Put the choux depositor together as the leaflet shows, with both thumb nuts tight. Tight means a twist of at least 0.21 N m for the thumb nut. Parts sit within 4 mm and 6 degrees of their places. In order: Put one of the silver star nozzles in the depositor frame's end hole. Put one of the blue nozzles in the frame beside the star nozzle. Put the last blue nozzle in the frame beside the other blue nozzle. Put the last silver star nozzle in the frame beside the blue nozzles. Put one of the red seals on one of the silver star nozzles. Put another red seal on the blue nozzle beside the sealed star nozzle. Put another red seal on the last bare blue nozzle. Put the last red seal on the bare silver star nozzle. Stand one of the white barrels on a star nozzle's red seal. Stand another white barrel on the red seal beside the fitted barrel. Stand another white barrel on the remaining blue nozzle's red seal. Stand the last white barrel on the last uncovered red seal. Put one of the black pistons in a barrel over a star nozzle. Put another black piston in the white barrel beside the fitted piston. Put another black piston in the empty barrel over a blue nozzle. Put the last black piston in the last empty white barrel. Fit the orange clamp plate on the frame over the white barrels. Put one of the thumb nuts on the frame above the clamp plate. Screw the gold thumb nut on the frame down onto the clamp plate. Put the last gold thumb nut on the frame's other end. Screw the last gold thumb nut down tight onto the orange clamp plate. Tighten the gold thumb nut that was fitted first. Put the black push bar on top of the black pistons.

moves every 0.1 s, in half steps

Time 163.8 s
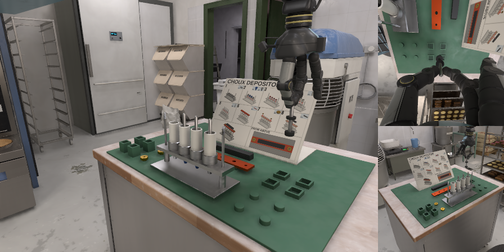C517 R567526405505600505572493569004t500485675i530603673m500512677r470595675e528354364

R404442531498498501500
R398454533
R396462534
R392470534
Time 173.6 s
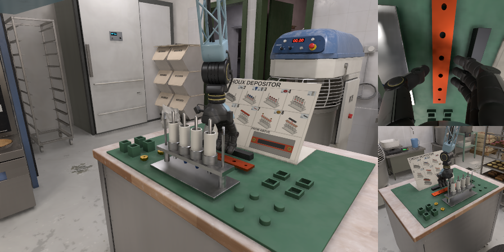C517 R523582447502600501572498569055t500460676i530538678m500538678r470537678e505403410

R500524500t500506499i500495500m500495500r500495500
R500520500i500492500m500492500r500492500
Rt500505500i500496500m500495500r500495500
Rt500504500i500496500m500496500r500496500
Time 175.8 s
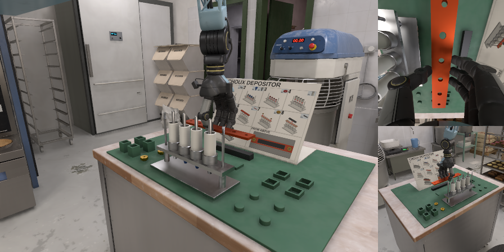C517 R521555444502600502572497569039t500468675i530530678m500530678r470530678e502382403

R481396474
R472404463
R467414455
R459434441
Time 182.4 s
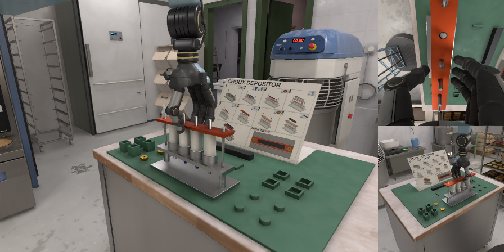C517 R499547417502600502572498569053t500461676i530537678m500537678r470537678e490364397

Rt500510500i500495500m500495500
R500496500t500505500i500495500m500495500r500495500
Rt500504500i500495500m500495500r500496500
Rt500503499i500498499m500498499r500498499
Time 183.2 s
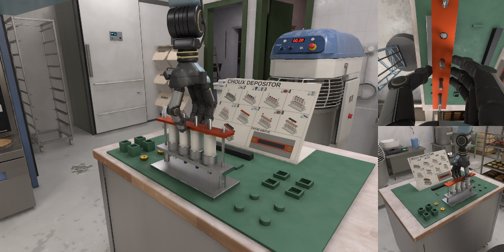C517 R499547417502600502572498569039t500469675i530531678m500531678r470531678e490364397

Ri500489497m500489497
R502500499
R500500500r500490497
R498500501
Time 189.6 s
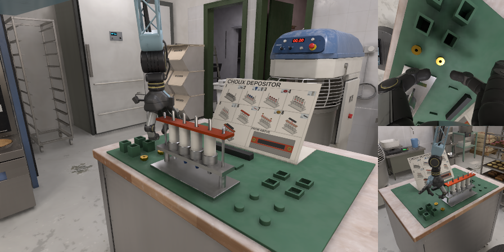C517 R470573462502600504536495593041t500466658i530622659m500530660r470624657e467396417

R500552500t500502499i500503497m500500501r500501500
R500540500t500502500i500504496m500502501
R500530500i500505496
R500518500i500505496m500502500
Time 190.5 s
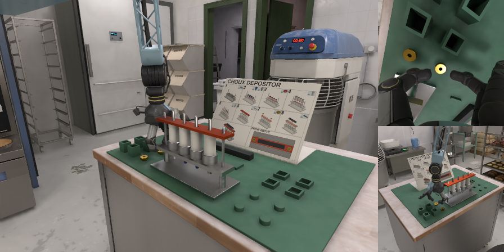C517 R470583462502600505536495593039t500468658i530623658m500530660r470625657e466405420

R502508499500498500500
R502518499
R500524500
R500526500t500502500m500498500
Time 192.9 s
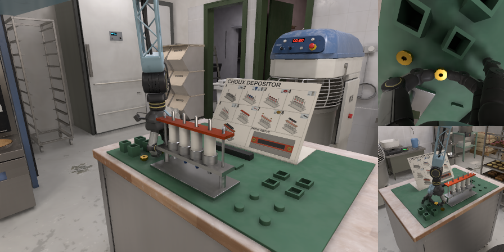C517 R470589462502600506535494593024t500475657i530602673m500522660r470602673e466410421

R500432500
R500402500i500497501
R502386496
R503380493498496501500
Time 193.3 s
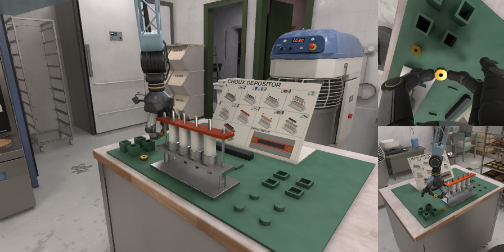C517 R470569461502600506535494593024t500475657i530598675m500522660r470600674e467394417

R506382487498492501500i500497501r500499500
R509388476498484501500
R511396465498476501500e531404448
R514418458497468499500r500497501e537424453
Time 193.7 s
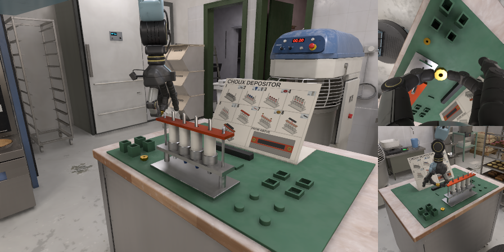C517 R472547456501600506523494597024t500475657i530595676m500522660r470599675e470374407

R516444457499462498500
R514468458498460501500r500496501
R512480459498460501500
R515488455498460501500
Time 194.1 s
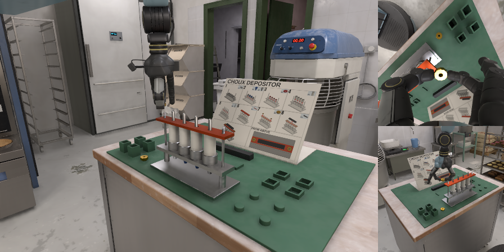C517 R475540447500600505495495600024t500475657i530595676m500522660r470594676e478365400

R514496454500462500500
R512502459500472500500
R511506469500480500500
R507506481498490501500
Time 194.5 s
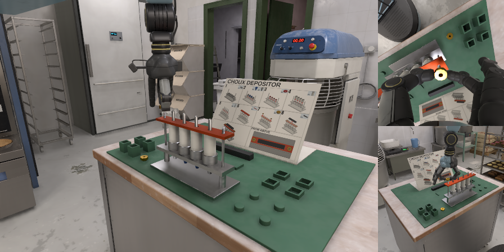C517 R477541440499600506476494597024t500475657i530595676m500522660r470594676e483362398

hold
hold
hold
R498504501
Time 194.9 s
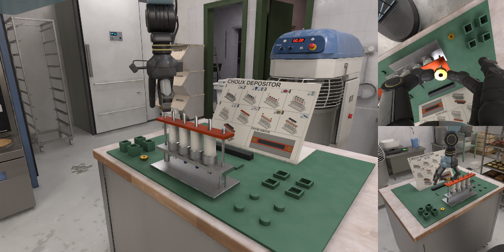C517 R478541440498600505476495597024t500475657i530595676m500522660r470594676e484363398

R498510501499500498500
R500516500
R498518501
R502520499
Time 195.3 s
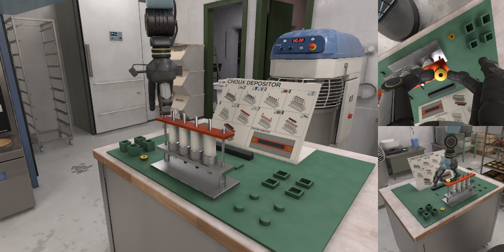C517 R477544440499600504475495597024t500475657i530595676m500522660r470594676e483365400

R502520499
hold
hold
hold
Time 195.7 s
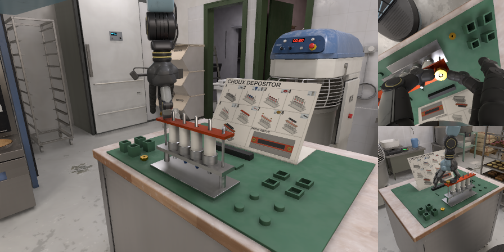C517 R478546440499600504476495597024t500475657i530595676m500522660r470594676e483367401

hold
R499500498502544499500
R500500500502588499500
R500498500500610500500
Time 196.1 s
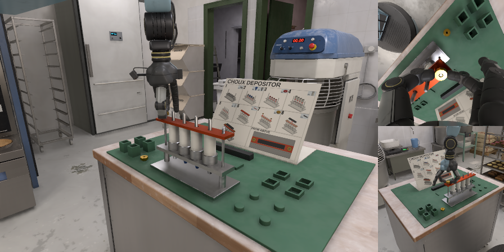C517 R478546440501600505514495599024t500475657i530595676m500522660r470594676e477367402

R500500500500610500500
R500500500502612499500
R500500500502612499500
R500500500500610500500
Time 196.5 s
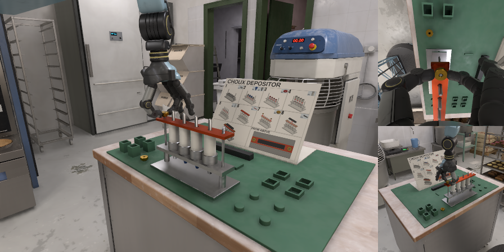C517 R478546440504600503580495560024t500475657i530595676m500522660r470594676e466367404

R500500500500610500500
R500500500500610500500
R500500500501602497500t500505498m500492496
R501500502499568498500t500502499m500497499
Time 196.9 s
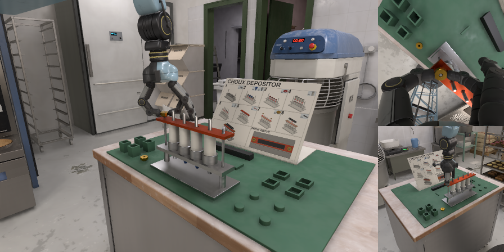C517 R478546439505600500600495498024t500475657i530595676m500522660r470594676e455369405

R501500502500530500500t500499500m500501500
R503500501500508500500
Rt500499500
R500500500500502500500t500499500m500501500
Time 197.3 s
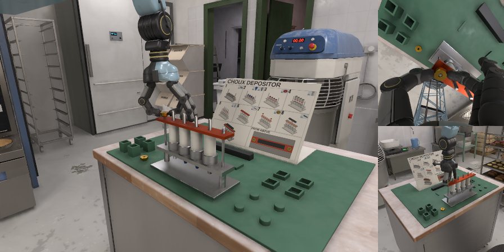C517 R478546440505600499598495483027t500473658i530595676m500523660r470594676e452369405

Rt500497500i500502499m500504500r500502499
R502500499500500500500t500495500i500511494m500506500r500511495
Ri500519489r500520489
Rt500498500i500520488m500502500
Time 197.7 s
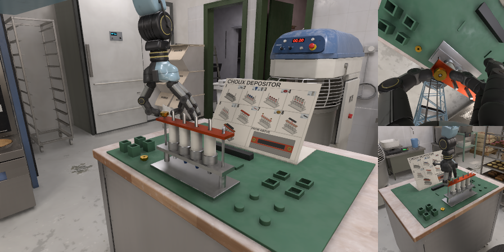C517 R478546440505600499598495483037t500469657i530609669m500529660r470608669e452369405

R499500498500476500500i500517488r500515490
R499500498500434500500i500511492r500512491
R499500498500400500500i500507494r500510493
R500500500500388500500i500504497r500506495
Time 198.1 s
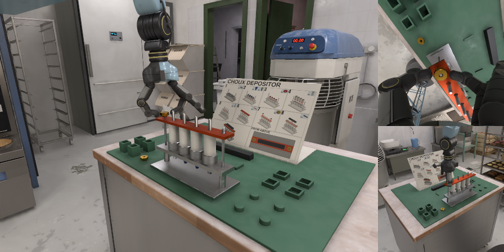C517 R478547439505600502595494532037t500469657i530623659m500529660r470624658e457368405

R500500500500388500500
R500498500500388500500i500504497
R502498499498388501500i500502498r500503497
R502498499498390501500r500505496
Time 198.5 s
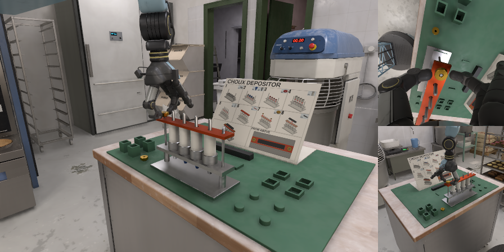C517 R478546440504600504552494585037t500469657i530624657m500529660r470621660e468367403

R500500500498390501500t500504501m500496500r500504497
R500500500501390502500t500507501m500495500
R500500500501412502500t500510500m500495500
R503500501500456500500t500504500m500495500
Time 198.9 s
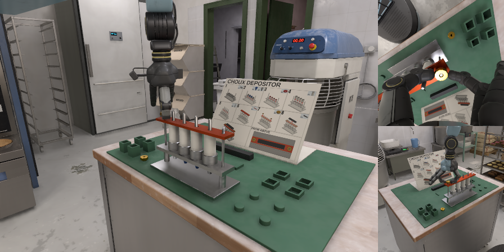C517 R478546440500600505480495598027t500474658i530624657m500525660r470624658e480367401

R500500500500488500500t500497499m500499499
Rt500499498i500498502m500495497r500499500
Rt500503497i500493506m500491496r500496503
Rt500506497m500489495r500492506
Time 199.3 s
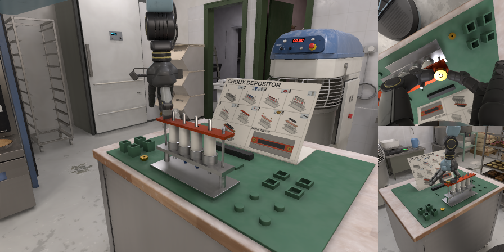C517 R478547440499600505475495597025t500474657i530621661m500522659r470617663e481367401

Ri500492506r500493505
R502498499500524500500t500506498i500492506m500489496r500495503
R502498499500566500500i500492506r500498501
R501498497500598500500t500506498i500492505r500501499
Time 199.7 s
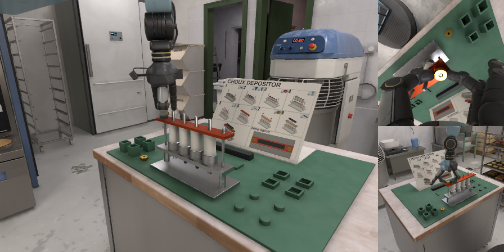C517 R478547440501600505504495600024t500475657i530611668m500522659r470605672e478367402

R499500498500610500500i500492505r500503498
R501500497500612500500i500492505
R501500497500612500500i500492505
R499500498502610499500
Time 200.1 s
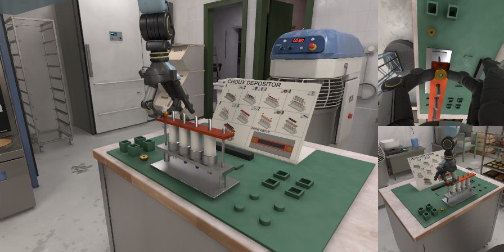C517 R478547440504600503567495574024t500475657i530603673m500522660r470605673e467367404

R499500498502608499500
R501500497502608499500e449508506
R499500498500610500500
R499500498500588500500t500503499m500494498r500502499
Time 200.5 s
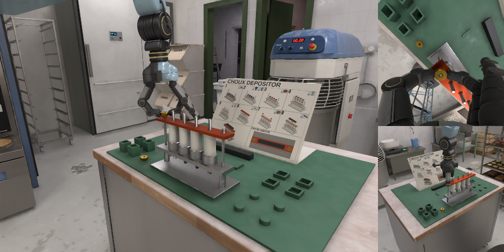C517 R478547440505600500600495497024t500475657i530600675m500522660r470605672e456369405

R499500498500548500500t500501500m500499500r500501500
R499500498500516500500t500499500m500501500
R501500497500504500500r500499500
R501500497502478499500t500498500
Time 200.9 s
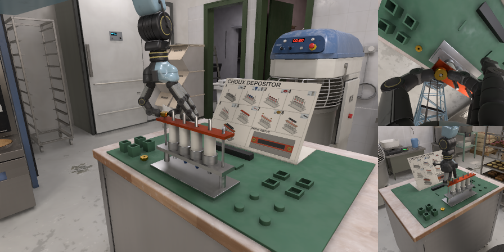C517 R478547439505600499599495484027t500474658i530600675m500524660r470602674e453369405

R500500500502434499500i500502499m500501500r500502499
R501500502500400500500t500495500i500503498m500505499r500506496
R503500501500388500500i500513492m500505499r500516490
R502500499500388500500t500497500i500514491r500511492
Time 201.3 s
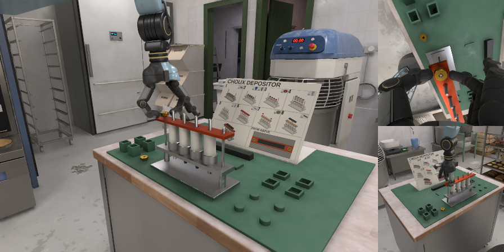C517 R478547439505600503587494550035t500470657i530607670m500528659r470607671e461368404

R500498500500388500500i500515490m500502500r500516488
R500498500498388501500i500512491m500500501r500510492
R503498501498388501500i500509492r500509493
R503500501500390500500t500505500i500507494m500497500r500511490
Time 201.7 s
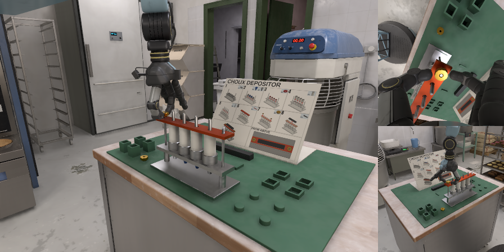C517 R478547440502600505524495597037t500469657i530621661m500529660r470615665e472367403

R500500500500390500500i500504496m500494500
R500500500500414500500r500509492
Rt500503500m500495500
Rt500499501m500500499
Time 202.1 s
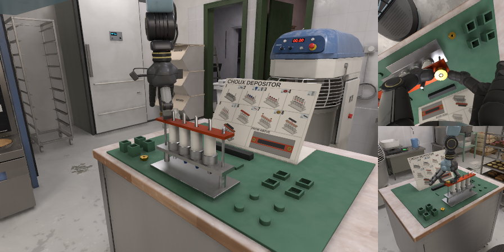C517 R478547440499600505476495597027t500474658i530624657m500524660r470620661e481367401

R499500498498506501500t500500499i500499501m500496498r500504496
R499500498500528500500t500502498i500494505m500492496r500499500
R500500500500568500500t500505497i500493506m500488495r500496503
R499500498500598500500i500492506r500494504
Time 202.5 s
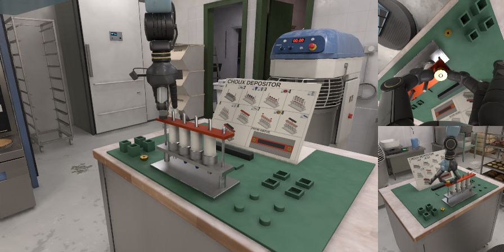C517 R478547440501600505507495600025t500474657i530619662m500522659r470614666e478367402

R499498498500608500500t500506498i500492506m500488496r500496503
R501498497502608499500i500492506r500498502
R501498497502610499500i500492505r500499500
R498500497502610499500i500492505m500489495
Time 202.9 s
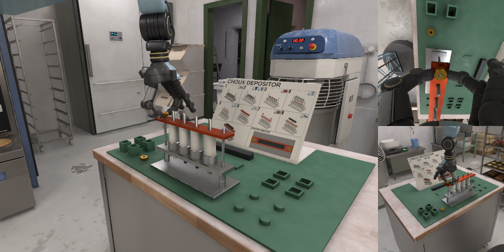C517 R478547440504600503574495567025t500474657i530609668m500522660r470608670e467367404

R499500498500608500500i500492505r500498501
R499500498500608500500i500492505r500494503
R499500498500608500500i500492505r500493504
R499500498502586499500t500503499i500498501m500494498r500498501
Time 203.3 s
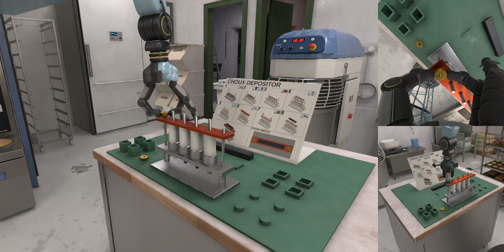C517 R478547440505600500600495497025t500474657i530600674m500522660r470602673e456369405

R499500498502548499500t500499500i500505497m500499500r500504498
R499500498500516500500m500501500
R499500498500504500500t500499500r500504498
R500500500499478498500t500499500
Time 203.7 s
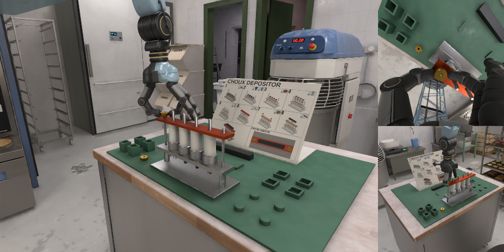C517 R478547439505600499598495483028t500473657i530605671m500524660r470607671e452369405

R500500500499436498500t500498500m500501500
R500500500500400500500t500495500m500504500
R502500499500388500500t500497500m500504499
R502498499500388500500
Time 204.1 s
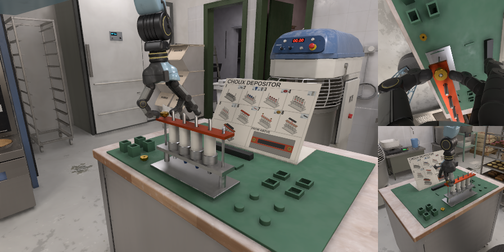C517 R478547439505600502591494541034t500470657i530606671m500527660r470608670e460368405

R500498500498388501500i500509494m500502500r500508494
R501500502498388501500i500514491r500510492
R503500501498388501500t500500501i500514490r500511492
R500500500501390502500t500505501i500511491m500497500r500512491
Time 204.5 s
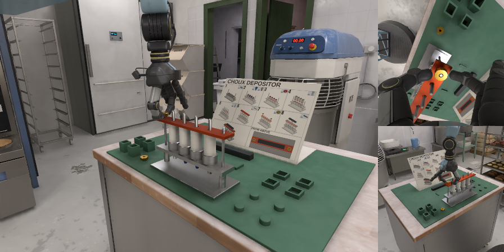C517 R478547440502600505524495597036t500469657i530620662m500529660r470619662e471367403

R500498500501390502500m500493500
R500500500500414500500t500505500m500495500
R503500501498458501500t500503500m500495500
Rt500498500m500499500
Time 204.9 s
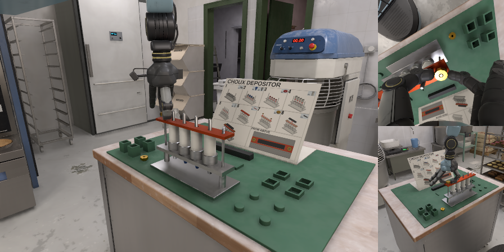C517 R478547440499600505476495597027t500474658i530621661m500524660r470623658e481367402

R500500500500506500500t500500499i500503497m500495498r500500499
R499500498500530500500t500503498i500499501m500491496r500497503
R499500498500568500500t500506497i500495504m500488495r500493506
R501500497500596500500i500493506m500490495r500492506
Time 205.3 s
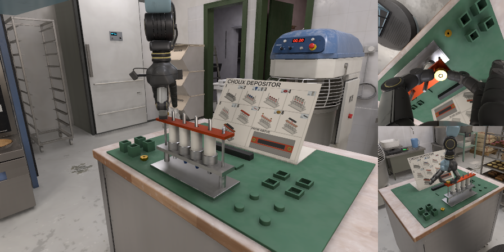C517 R478547440501600505506495600024t500474657i530617663m500522660r470618663e478367402

R501498497502608499500t500507498i500492506m500488495r500491507
R501498497502610499500i500493505r500493505
R501498497500610500500r500493504
R501500497500610500500i500499501r500496502
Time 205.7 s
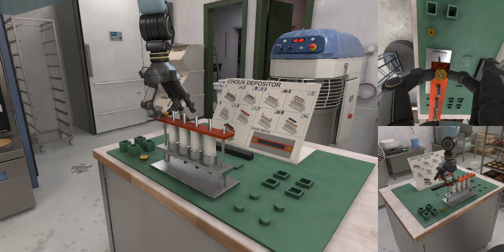C517 R478547440504600503574495567024t500475657i530607671m500522660r470608670e467367404

R499500498502608499500r500495503
R499500498502608499500t500506497i500501499r500493504e445508506
R499500498500608500500
R499500498500586500500t500503499m500494498r500498501
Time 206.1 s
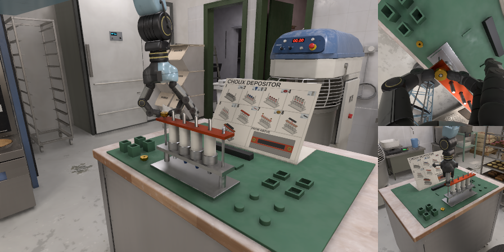C517 R478547439505600500600495505024t500475657i530607671m500522660r470602673e456369405

R499500498500546500500t500500501m500499500r500505497
R499500498502516499500t500499500m500501500
R502500499502504499500
R502500499499478498500t500499499m500500499
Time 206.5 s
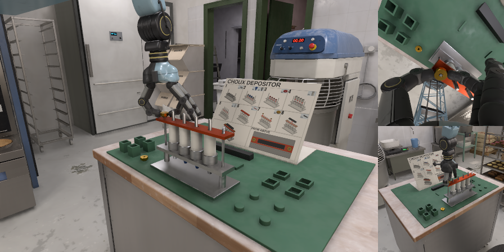C517 R478547439505600500598495483027t500474658i530608670m500523661r470606671e452369405

R500500500499434498500t500498500m500501500
R500500500500400500500t500495500i500501500m500505499r500502499
R503498501500388500500t500495500i500509494m500506499r500509494
R502500499498388501500t500497500i500512491r500513491
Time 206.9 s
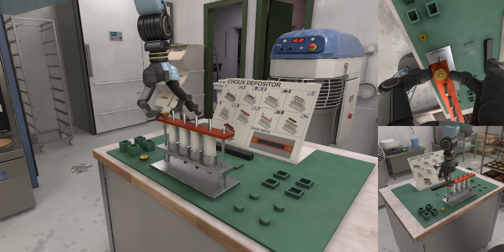C517 R478547440505600503587494550036t500469657i530613667m500528660r470612667e460368405

R498500501498388501500i500509493m500501500r500513490
R500500500500388500500i500505496r500509492
R503498501501388502500i500505496r500505496
R502498499498388501500t500505501i500508493m500498501r500505495
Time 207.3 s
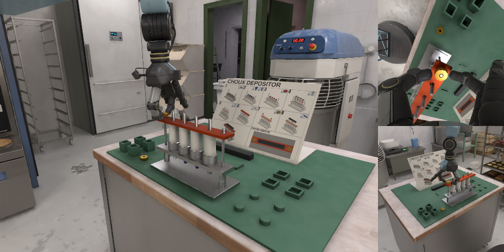C517 R478547440502600505525494597037t500469657i530620662m500529660r470620661e471367403

R501500502498390501500t500507500m500494500
R498500501500414500500t500510500m500491500
R500500500501456502500t500503500m500495500
Rt500497500m500499500
